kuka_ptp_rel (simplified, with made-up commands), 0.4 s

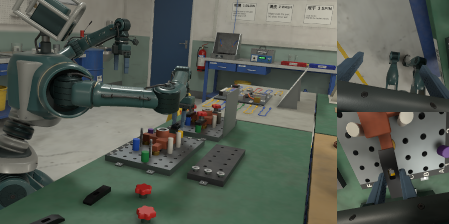R joints 88 34 -80 86 -92 99 16, 517 -169 89, -1 0 -100, -57 82 0, 26. L joints 111 46 -77 97 -71 115 -123, 425 225 263, 0 0 -100, 0 -100 0, 110. Torso joints 279. Base. Camera -242 -1299 467, 52 82 -24, 85 -52 7

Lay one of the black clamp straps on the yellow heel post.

R: PTP_REL {A1 -1.47, A2 0.02, A3 -0.66, A4 0.25, A5 -1.07, A6 -1.57, A7 0.09}
R: GRIP(0.0)
